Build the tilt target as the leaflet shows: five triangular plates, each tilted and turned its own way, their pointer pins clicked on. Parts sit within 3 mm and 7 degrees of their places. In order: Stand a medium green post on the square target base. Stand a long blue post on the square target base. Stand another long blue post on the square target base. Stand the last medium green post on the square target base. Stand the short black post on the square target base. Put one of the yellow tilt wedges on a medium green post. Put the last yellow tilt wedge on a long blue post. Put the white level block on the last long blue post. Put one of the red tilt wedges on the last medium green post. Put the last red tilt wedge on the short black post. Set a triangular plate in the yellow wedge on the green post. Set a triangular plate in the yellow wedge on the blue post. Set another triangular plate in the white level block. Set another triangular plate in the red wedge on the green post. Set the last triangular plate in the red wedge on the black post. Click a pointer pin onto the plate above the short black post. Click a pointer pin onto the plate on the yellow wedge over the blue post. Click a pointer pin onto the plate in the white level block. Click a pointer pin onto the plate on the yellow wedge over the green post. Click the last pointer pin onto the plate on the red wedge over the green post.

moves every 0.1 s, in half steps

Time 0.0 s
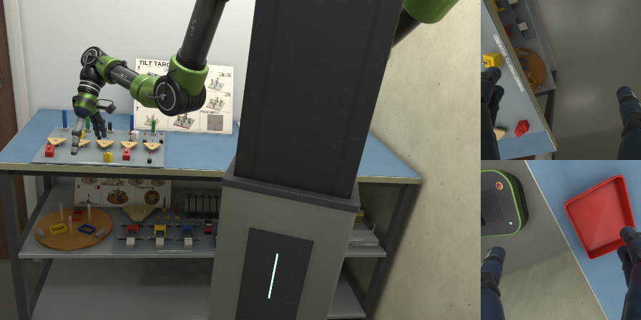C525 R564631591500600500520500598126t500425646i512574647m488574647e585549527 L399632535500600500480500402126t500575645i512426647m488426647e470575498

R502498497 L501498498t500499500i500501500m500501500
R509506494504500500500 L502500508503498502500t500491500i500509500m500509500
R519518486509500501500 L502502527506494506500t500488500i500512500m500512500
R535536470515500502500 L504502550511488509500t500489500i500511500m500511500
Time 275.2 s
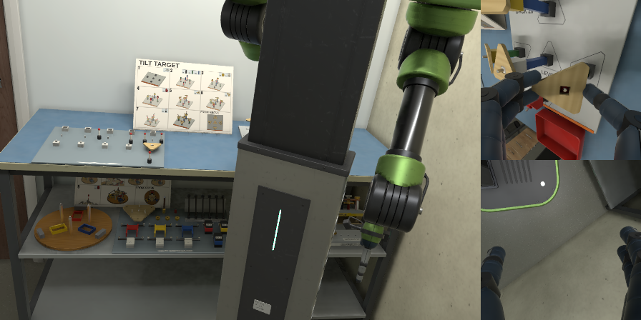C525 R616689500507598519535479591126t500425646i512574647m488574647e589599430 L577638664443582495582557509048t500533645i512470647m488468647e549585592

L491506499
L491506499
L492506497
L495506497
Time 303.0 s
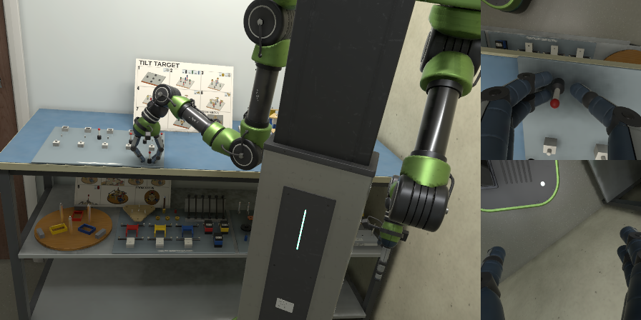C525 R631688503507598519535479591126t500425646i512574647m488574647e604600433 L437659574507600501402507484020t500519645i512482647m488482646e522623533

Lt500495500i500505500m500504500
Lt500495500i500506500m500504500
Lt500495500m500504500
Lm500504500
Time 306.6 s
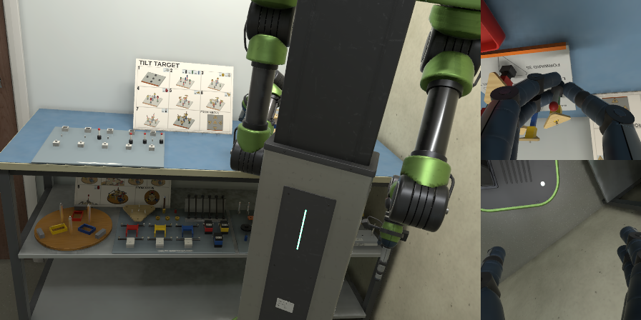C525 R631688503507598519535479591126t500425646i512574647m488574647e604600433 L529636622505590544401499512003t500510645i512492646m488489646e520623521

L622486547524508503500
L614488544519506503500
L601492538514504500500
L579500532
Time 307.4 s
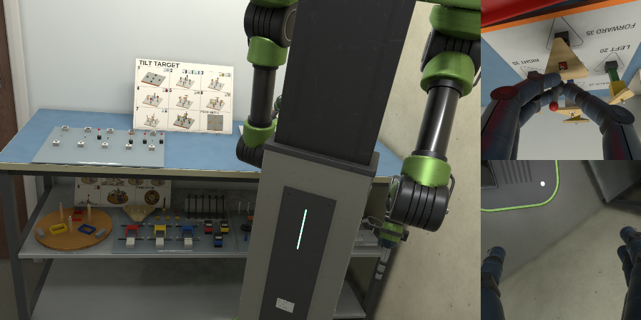C525 R631689503507598519535479591126t500425646i512574647m488574647e604600433 L557635634505583555401495516003t500510645i512492646m488489646e526623535

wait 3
L498500499
hold
hold
L496512495502498501500i500504499m500508497
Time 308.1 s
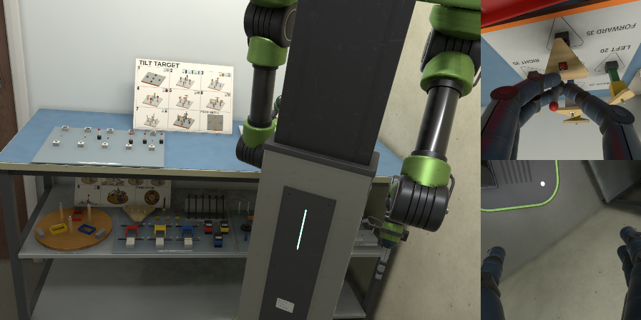C525 R631688503507598519535479591126t500425646i512574647m488574647e604600433 L556635634505583555401495516003t500510645i512492646m488489646e526623535

L495522490503494502500
L495528490503494502500
L494526494503494502500
L496518500
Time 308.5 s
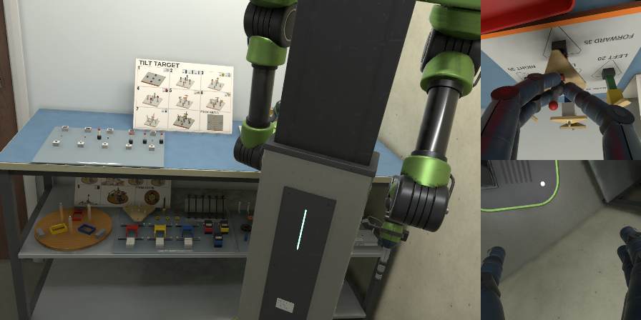C525 R631688503507598519535479591126t500425646i512574647m488574647e604600433 L555640633502582557401493513003t500510645i512491646m488489646e525623533

L499510502
L499504502t500495498i500503499
hold
hold
Lm500507497
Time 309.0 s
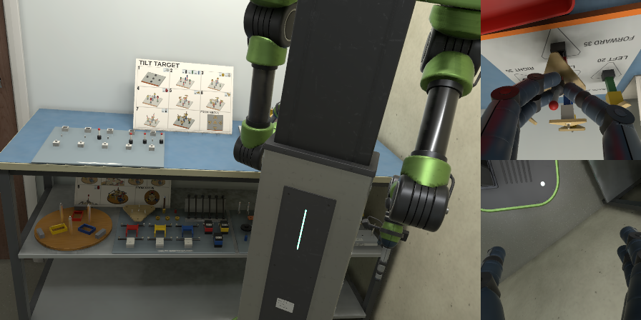C525 R631688503507598519535479591126t500425646i512574647m488574647e604600433 L555641633502582557401493512004t500511645i512491647m488489646e524623533

hold
hold
L501502503
L500506504
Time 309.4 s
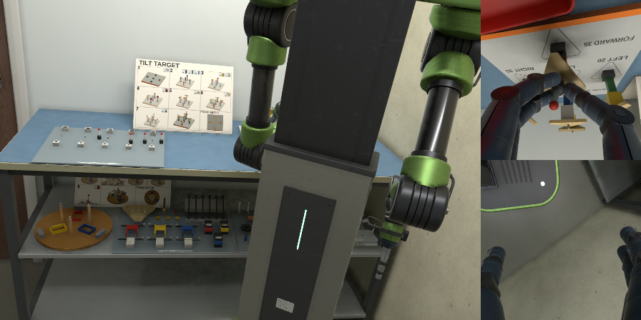C525 R631688503507598519535479591126t500425646i512574647m488574647e604600433 L555641633502582557401493512004t500511645i512491647m488489646e524623533

L500506504
L500504504497500501500
L498502506493500500500
L499500509488500500500t500494498i500504498m500507497
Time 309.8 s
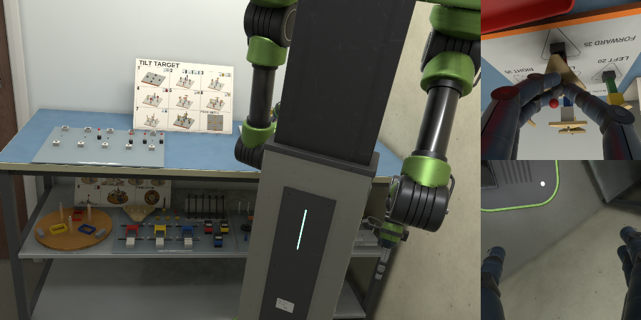C525 R631688503507598519535479591126t500425646i512574647m488574647e604600433 L555641634502583555401494512004t500511645i512491647m488489646e525623534

L498500511485500498500
L497502512485500498500
L499504513487500499500t500493497m500508497
L498508511491498499500
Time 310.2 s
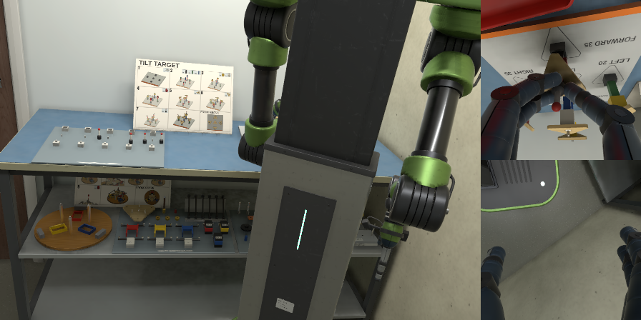C525 R631688503507598519535479591126t500425646i512574647m488574647e604600433 L555641636503588548401496513003t500511645i512492646m488489645e528623538

L499512509493498500500t500492497
L499514509t500492497i500504499m500509497
L500518512496500500500t500491496i500505498m500509496
L500520512496500500500
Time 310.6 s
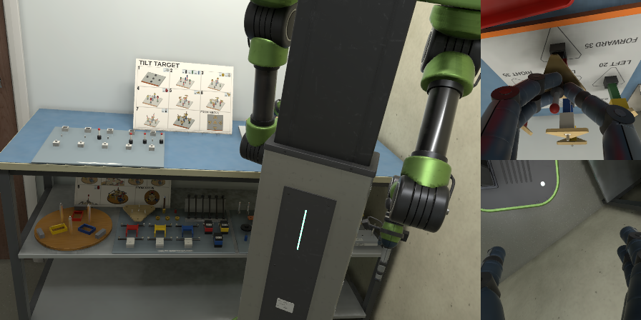C525 R631689503507598519535479591126t500425646i512574647m488574647e604600433 L555642637502589546401496512002t500510644i512493646m488489645e529623540

L501518510
L501520510t500489495i500507497m500509497
Lt500488495i500509496m500511496
L500518512502502501500
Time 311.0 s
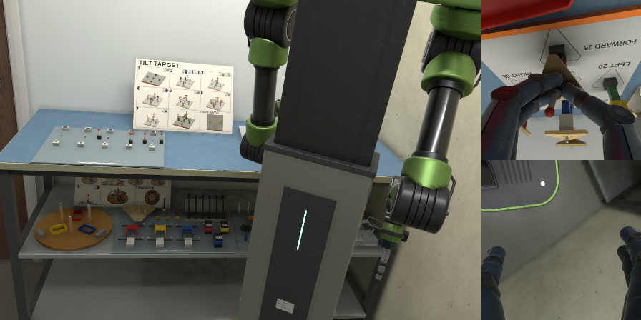C525 R631689502507598520535479591126t500425646i512574647m488574647e604600433 L555643637502589545401497512000t500508642i512493645m488488645e529623541

L502514508504502500500
L502512504509500501500m500512496
L503508499511500502500
L502506497513500501500
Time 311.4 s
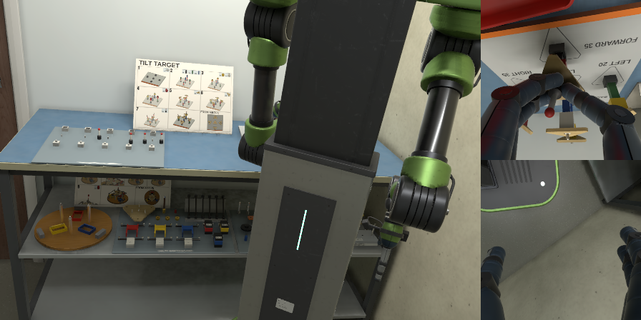C525 R631689503507598519535479591126t500425646i512574647m488574647e604600433 L555643636502587550401495512000t500508643i512494644m488488646e528623538

L502504494513500501500
L501502491513500501500
hold
hold
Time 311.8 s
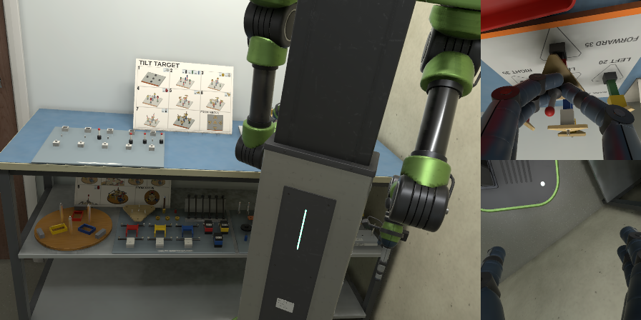C525 R631688503507598519535479591126t500425646i512574647m488574647e604600433 L555643635501583556401493512000t500508643i512494645m488487646e526623535

hold
hold
L497500501498502496500
L494500506494504494500i500507498
L493498507491504492500
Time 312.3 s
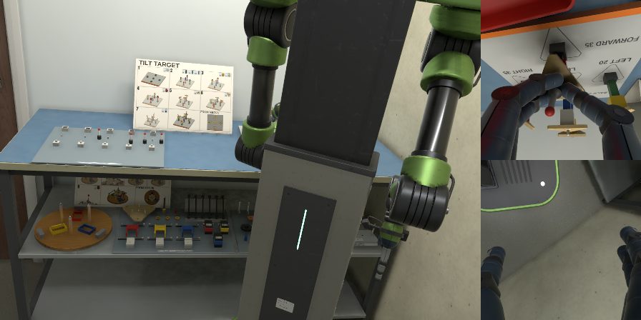C525 R631688503507598519535479591126t500425646i512574647m488574647e604600433 L555643635503584555401495513000t500508643i512494645m488487646e525623534

L496498507492504495500t500490496m500512496
L498502506493506500500i500507497
L500506507495510504500t500491496m500511496
L500508507495514508500t500492496i500506497m500510496
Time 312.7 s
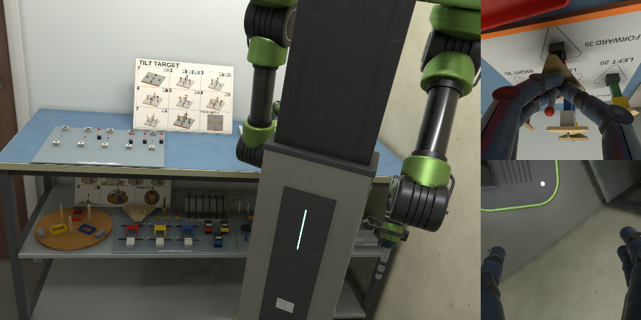C525 R631688503507598519535479591126t500425646i512574647m488574647e604600433 L554643636506586551401497517000t500508643i512494645m488487646e526623536

L500512512494520510500t500494498i500504498m500508497
L500516514494524513500i500505498m500509497
L499520516494528513500t500493497i500506497m500510496
L501522517496530514500t500492497i500507497m500511496
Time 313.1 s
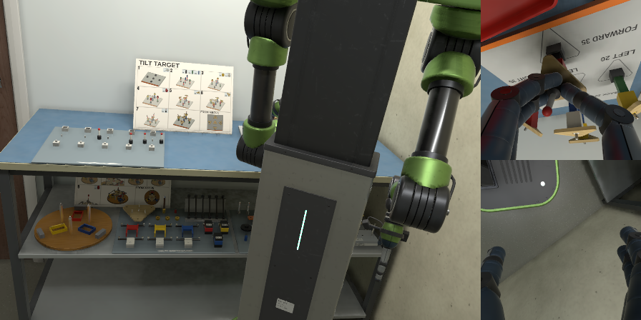C525 R631688503507598520535479591126t500425646i512574647m488574647e604600433 L554643637507588547404492528000t500507643i512493645m488487646e526623536

L500526519498532515500t500491497i500508497m500512496
L501528517498532518500t500491497i500509497m500513496
L498504506499494497500
hold
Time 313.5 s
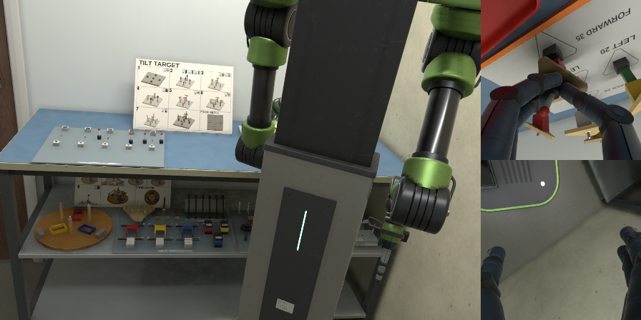C525 R631689502507598520535479591126t500425646i512574647m488574647e604600434 L554643637507589545412485544000t500506642i512493645m488487646e525623535

Lt500490496m500513495
hold
hold
hold
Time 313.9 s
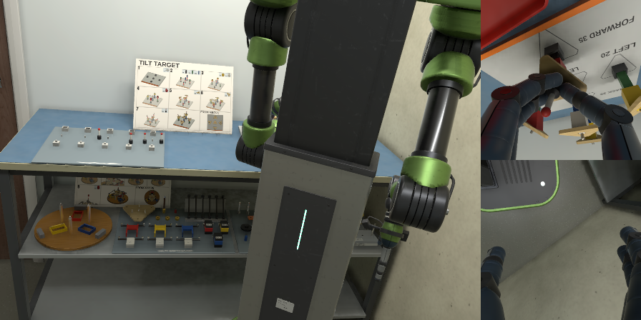C525 R631688503507598519535479591126t500425646i512574647m488574647e604600433 L554642637507589545407489536000t500506642i512493645m488486647e526623535

L501494498
L501484491t500492496i500507497m500512495
L502480489504496498500t500492496
L500478488509490494500t500494497i500504498m500510496
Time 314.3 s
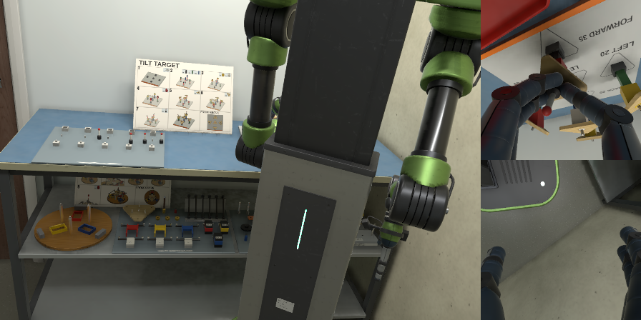C525 R631688503507598519535479591126t500425646i512574647m488574647e604600433 L555641636507589546407489536000t500507643i512494645m488486647e526623535

L502482489515484488500
L503484492520480484500t500492497i500505498
L502486497520478484500m500511496
L501488498517480485500
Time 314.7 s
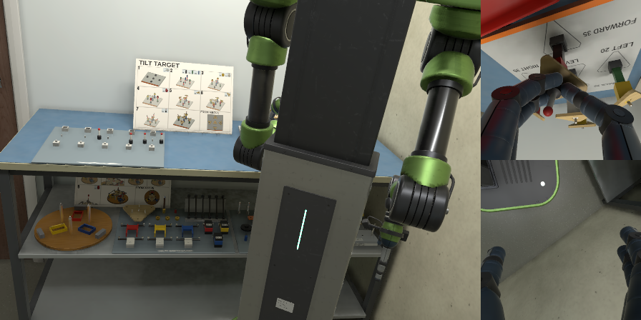C525 R631688503507598519535479591126t500425646i512574647m488574647e604600433 L555638635509583555403494524001t500508643i512493645m488487647e524623532

L500492500513486487500
L501494498510490492500m500510496
hold
hold
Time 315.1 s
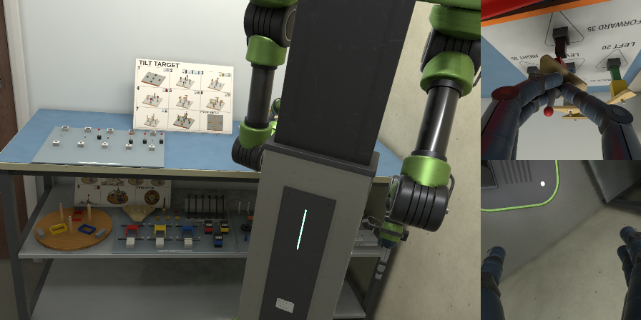C525 R631688503507598519535479591126t500425646i512574647m488574647e604600433 L555636635509578561401498517001t500508643i512493645m488487647e523623531

Lt500493497i500504499m500509497
hold
hold
Li500504498
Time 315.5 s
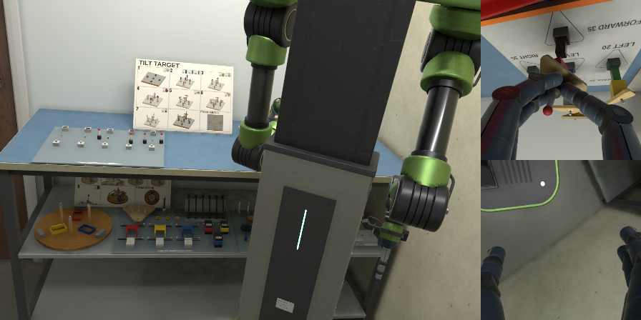C525 R631688503507598519535479591126t500425646i512574647m488574647e604600433 L555636635509578562401498517001t500508643i512493646m488486647e523623531

Lt500494497m500509497
Li500503498
L500500500501504503500m500508497
L500500500498506506500
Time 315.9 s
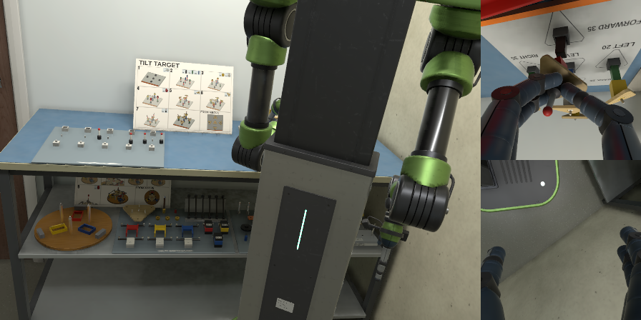C525 R631688503507598519535479591126t500425646i512574647m488574647e604600433 L555636635509578562402498517001t500508643i512493645m488486647e523623531

L498502499497510508500t500493497i500504498m500509496
L498502499499512509500i500505498m500510496
L497504501499514509500t500492497
L497504501498514511500
